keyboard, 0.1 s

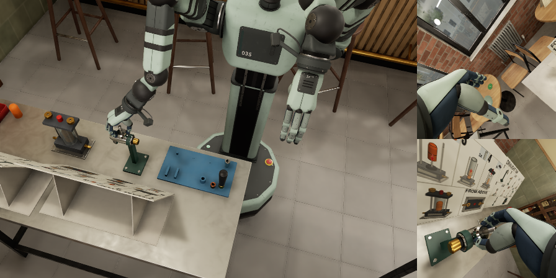R -248 941 670, 1 100 1, -98 1 -21, 27, tips 14 20 104, 20 60 105, 5 60 105, -8 36 47. L 199 574 454, 0 100 0, 27 0 96, 81, tips 13 10 103, 18 -89 104, 3 -89 105, -11 -90 102. Base. Camera 1126, 4 82 57, 100 -4 0

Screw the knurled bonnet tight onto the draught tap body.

R> e10 x15 thumb -1 -3 1 index 0 1 -1 middle 0 1 0
